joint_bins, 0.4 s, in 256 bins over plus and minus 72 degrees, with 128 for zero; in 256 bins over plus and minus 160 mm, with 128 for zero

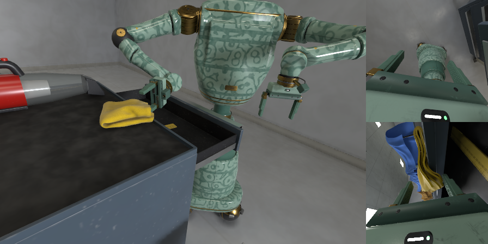R joints 60 66 -109 127 0 -113 65, 443 -355 984, 93 -35 -13, -13 4 -99, 75. L joints 93 40 -108 123 104 -89 111, 360 149 954, 0 0 -100, 0 -100 0, 110. Torso joints 381. Camera 1074 -196 1241, -89 -2 -45, -6 100 8

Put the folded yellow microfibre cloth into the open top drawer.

129 130 130 133 130 127 125 173 128 128 128 128 128 128 128 255 128
